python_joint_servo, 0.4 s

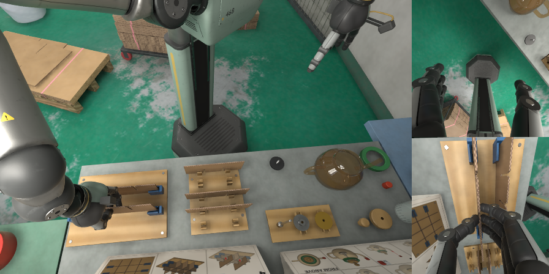R joints 14 120 -46 102 -60 25 -50, 268 -644 120, -8 5 -100, -78 62 10, 0, tips 0 -9 144, 23 7 146, 0 6 147, -23 6 146. L joints 128 25 -101 121 -76 33 -83, 405 67 270, 0 0 -100, 0 -100 0, 126, tips 0 76 145, 23 -74 147, 0 -74 147, -23 -74 147. Torso joints 693. Base. Camera 520 -529 673, -35 34 -87, 70 71 -1
right.servo_j([0.244, 2.088, -0.799, 1.780, -1.052, 0.444, -0.870])
right.gripper.move(0.000)
right.move_thumb(0.000, -0.009, 0.144)
right.move_index(0.023, 0.007, 0.146)
right.move_middle(0.000, 0.006, 0.147)
right.move_ring(-0.023, 0.006, 0.146)
left.servo_j([2.243, 0.428, -1.760, 2.107, -1.333, 0.572, -1.451])
left.gripper.move(0.126)
left.move_thumb(0.000, 0.076, 0.145)
left.move_index(0.023, -0.074, 0.147)
left.move_middle(0.000, -0.074, 0.147)
left.move_ring(-0.023, -0.074, 0.147)
torso.move(0.693)
base.move(0.000, 0.000, 0.000)

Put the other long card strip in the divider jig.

right.servo_j([0.241, 2.072, -0.811, 1.777, -1.038, 0.427, -0.868])
right.move_thumb(0.000, 0.009, 0.136)
right.move_index(0.023, -0.002, 0.143)
right.move_middle(0.000, -0.006, 0.141)
right.move_ring(-0.023, -0.004, 0.142)
